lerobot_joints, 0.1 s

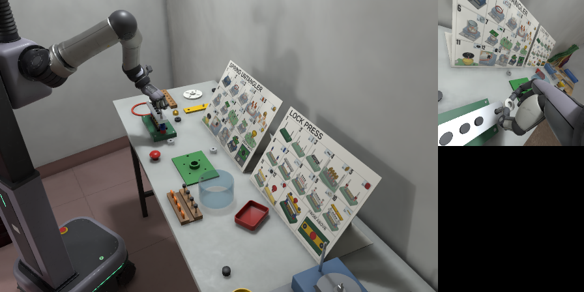R joints 132 41 17 122 73 71 -15, 420 -287 135, 15 1 -99, 0 -100 -1, 9, tips 15 24 91, 15 52 92, 6 38 54, -8 36 48. Torso joints 811. Base. Camera -540 -1295 887, 66 49 -57, 59 -81 -2
{"j1.pos": 131.7, "j2.pos": 41.1, "j3.pos": 17.4, "j4.pos": 122.3, "j5.pos": 73.1, "j6.pos": 71.1, "j7.pos": -14.7, "grip.pos": 11, "thumb_x.pos": 14.8, "thumb_y.pos": 23.7, "thumb_z.pos": 90.6, "index_x.pos": 15.1, "index_y.pos": 52.4, "index_z.pos": 92.1, "middle_x.pos": 5.6, "middle_y.pos": 37.7, "middle_z.pos": 53.7, "ring_x.pos": -8.1, "ring_y.pos": 35.7, "ring_z.pos": 48.2, "t1.pos": 811.3, "forward.pos": 0.0, "left.pos": 0.0, "turn_left.pos": 0.0}

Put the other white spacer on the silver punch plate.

{"j1.pos": 130.3, "j2.pos": 41.0, "j3.pos": 17.3, "j4.pos": 122.0, "j5.pos": 71.9, "j6.pos": 70.3, "j7.pos": -13.6, "grip.pos": 0, "thumb_x.pos": 14.8, "thumb_y.pos": 25.9, "thumb_z.pos": 89.2, "index_x.pos": 15.8, "index_y.pos": 48.1, "index_z.pos": 90.0, "middle_x.pos": 5.6, "middle_y.pos": 37.8, "middle_z.pos": 53.6, "ring_x.pos": -8.1, "ring_y.pos": 35.2, "ring_z.pos": 48.5, "t1.pos": 811.3, "forward.pos": 0.0, "left.pos": 0.0, "turn_left.pos": 0.0}
